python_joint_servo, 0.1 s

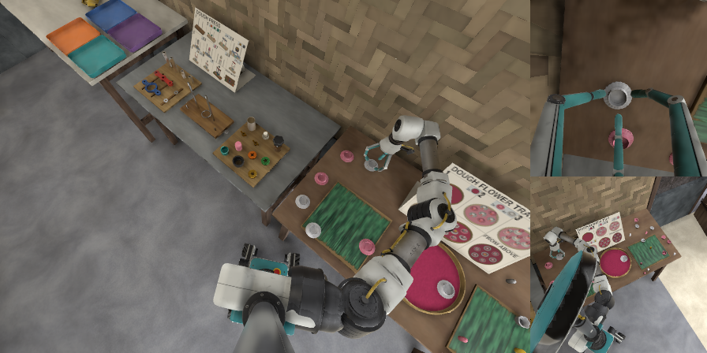R joints 72 44 -69 46 -105 85 47, 668 -415 43, 0 0 -100, -69 73 0, 55, tips 0 -35 199, 29 17 199, -29 16 199. Torso joints 375. Base. Camera 57 2 1076, 38 8 -92, 20 -98 -1
arm.servo_j([1.256, 0.766, -1.208, 0.805, -1.834, 1.491, 0.819])
arm.gripper.move(0.055)
arm.move_thumb(0.000, -0.035, 0.199)
arm.move_index(0.029, 0.017, 0.199)
arm.move_middle(-0.029, 0.016, 0.199)
torso.move(0.375)
base.move(0.000, 0.000, 0.000)

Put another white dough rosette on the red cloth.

arm.servo_j([1.232, 0.752, -1.209, 0.777, -1.835, 1.458, 0.806])
arm.gripper.move(0.049)
arm.move_thumb(0.000, -0.031, 0.199)
arm.move_index(0.025, 0.014, 0.199)
arm.move_middle(-0.024, 0.014, 0.199)
